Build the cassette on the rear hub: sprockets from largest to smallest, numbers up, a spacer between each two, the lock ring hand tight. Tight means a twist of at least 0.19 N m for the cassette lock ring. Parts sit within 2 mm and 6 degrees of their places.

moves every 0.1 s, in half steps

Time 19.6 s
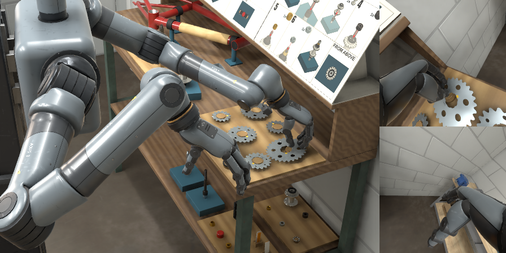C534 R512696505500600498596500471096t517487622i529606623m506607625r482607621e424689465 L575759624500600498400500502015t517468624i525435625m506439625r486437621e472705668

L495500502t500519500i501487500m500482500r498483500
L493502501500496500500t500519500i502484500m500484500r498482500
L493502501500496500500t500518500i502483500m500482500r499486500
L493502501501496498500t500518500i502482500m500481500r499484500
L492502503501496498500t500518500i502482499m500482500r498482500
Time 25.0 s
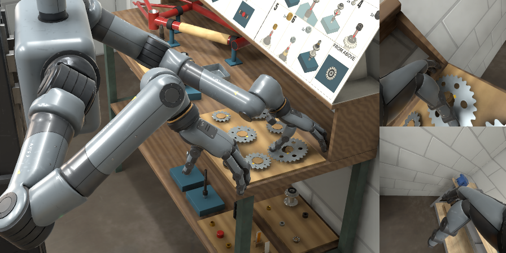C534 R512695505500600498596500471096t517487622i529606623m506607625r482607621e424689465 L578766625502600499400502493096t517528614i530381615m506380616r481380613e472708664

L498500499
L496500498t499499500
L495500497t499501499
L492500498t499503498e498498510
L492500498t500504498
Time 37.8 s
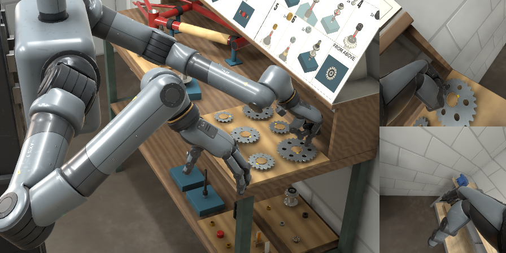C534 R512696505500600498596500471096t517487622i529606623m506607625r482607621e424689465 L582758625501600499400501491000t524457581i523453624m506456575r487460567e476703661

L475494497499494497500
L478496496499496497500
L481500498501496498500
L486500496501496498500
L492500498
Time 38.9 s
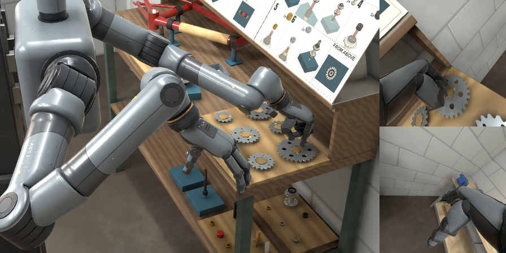C534 R512695505500600498596500471096t517487622i529606623m506607625r482607621e425689465 L577758624503600499401503487000t523456589i524443627m506456579r487460569e472707666

Lt494561531i507431483m500435535r496444546
Lt496570504i506449478m500423516r493416527
Lt498551486m500448498r494432504
Li501490491m500476493
Lm500490495r499486492
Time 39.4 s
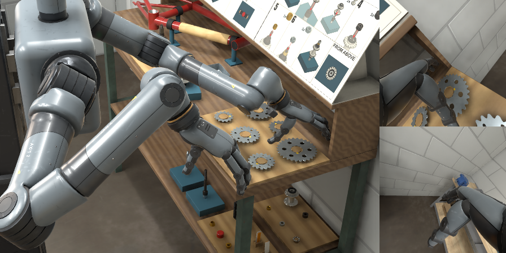C534 R512695505500600498596500471096t517487622i529606623m506607625r482607621e425689465 L577758624503600499401503487096t517535608i532371607m506373610r480376608e472707666

Lt500503497
hold
Lt500495504i499506505m500506505r501505505
Lt500491509i499512510m500512510r501511510
Lt500490508i499507506m500506505r501506505
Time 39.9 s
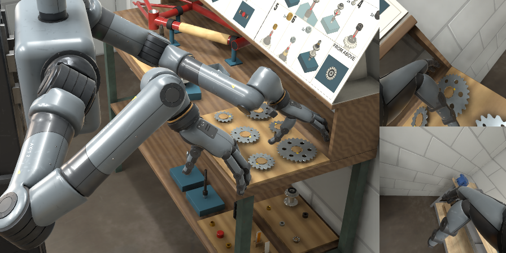C534 R512695505500600498596500471096t517487622i529606623m506607625r482607621e425689465 L577758624503600499401503487096t517529614i531378613m506377615r480377611e472707666

Lt499492505i500505503m500503501r501505504
Lt500501499i500502501m500502501
Lt500496502i500502501m500501501r500503503
Lt500486506i500509504m500505502
Lt499471510i499516506m500509502
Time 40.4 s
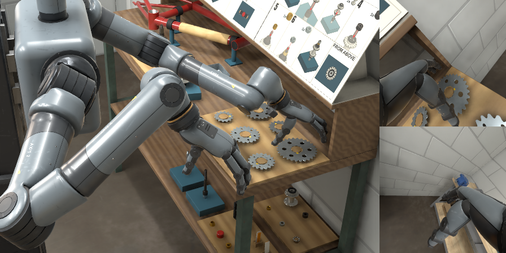C534 R512695505500600498596500471096t517487622i529606623m506607625r482607621e425689465 L577758624503600499401503487096t517518619i530386617m506381616r481381614e472707666

Lt500468509i499518506m500510503
Lt500475505i500513504m500507502
Lt501522492i501486495m500493499
Lt500521495i501493501m500503505r501509506
Lt500523493i501491499m500498503r501505503
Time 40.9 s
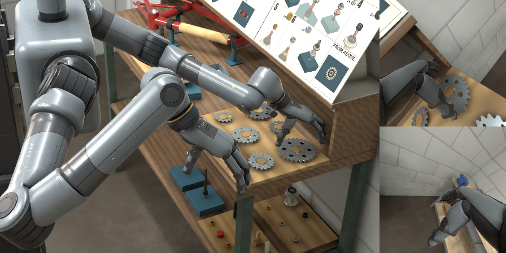C534 R512695505500600498596500471096t517487622i529606623m506607625r482607621e425689465 L577758624503600499401503487096t517511622i530388619m506385619r481383616e472707666

Lt500514494i501495497m500497498r500499498
Li501494496m500494496
Lt500506497
Lr500498499
hold
L500502500
L500504500
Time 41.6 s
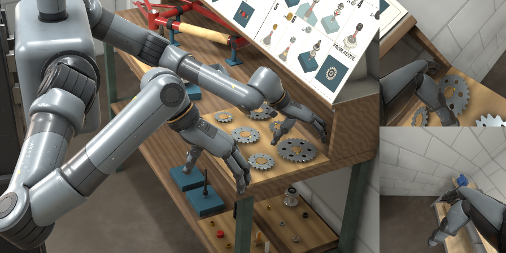C534 R512695505500600498596500471096t517487622i529606623m506607625r482607621e425689465 L577758624503600499401503487096t517525616i530383617m506382618r481382614e472707666

L500506500
L500508500
L500510500
L498512499
L498512499
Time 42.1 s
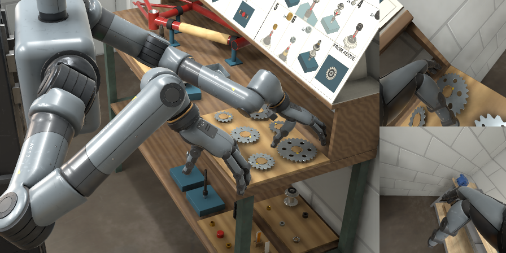C534 R512695505500600498596500471096t517487622i529606623m506607625r482607621e425689465 L577760624503600499401503487096t517525616i530383617m506382618r481382614e472707665

L497512501
L497512501
L500514500
L501512498
L502510501
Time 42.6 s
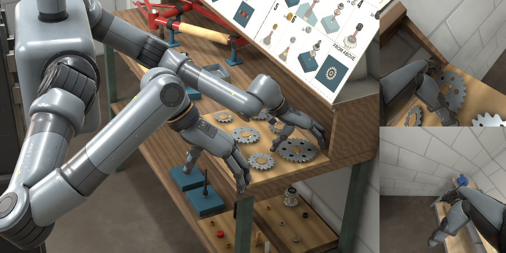C534 R512695505500600498596500471096t517487622i529606623m506607625r482607621e425689465 L577764624503600499401503487096t517525616i530383617m506382618r481382614e471708664

L501508503
L500506500
hold
hold
hold
L502500501
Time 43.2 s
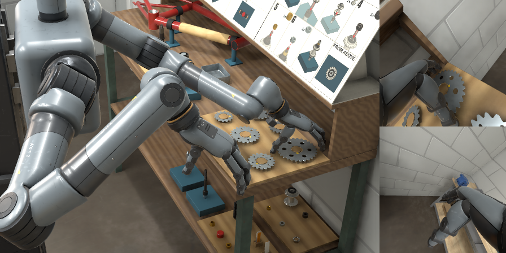C534 R512695505500600498596500471096t517487622i529606623m506607625r482607621e425689465 L577765624503600499401503487096t517525616i530383617m506382618r481382614e471709663

L504498502
L502498501
hold
Lt500497501i500502502m500502502r500502502
Lt500491504i499508505m500507505r501508505
Lt500488506i499512507m500512507r501512507
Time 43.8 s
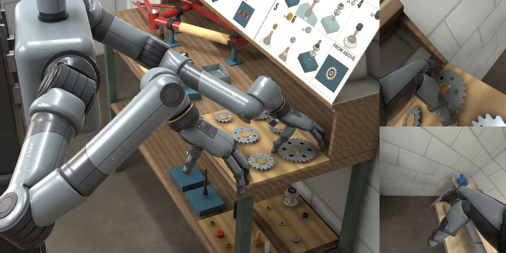C534 R512695505500600498596500471096t517487622i529606623m506607625r482607621e425689465 L577765624503600499401503487096t517523617i530384618m506383619r481383615e472708663

Lt500492505i499506504m500511505r501511505
Lt500506497i499506503m500505502r500505502
Lt500496501i499510504m500507501r501506501
Lt500492502i499511504r501509500
Lt500488503i500507502
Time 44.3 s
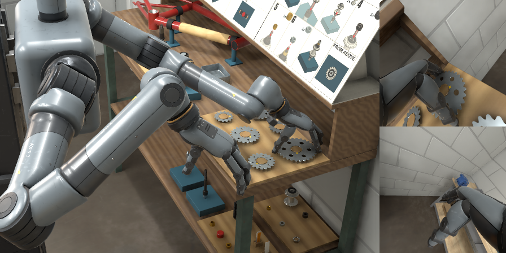C534 R512696505500600498596500471096t517487622i529606623m506607625r482607621e424689465 L577765624504600499401503487096t517521618i529395624m506394624r483399621e472708663

Lt500488503
Li500508502m500506501
Lt500488503r500503501
Li500509503m500507501
Lt499486504i500509503
hold
Lt499484504i500511503m500508501r500502500
Lt499482504i500511503
hold
Lt499481504i499513504m500510501r500504501
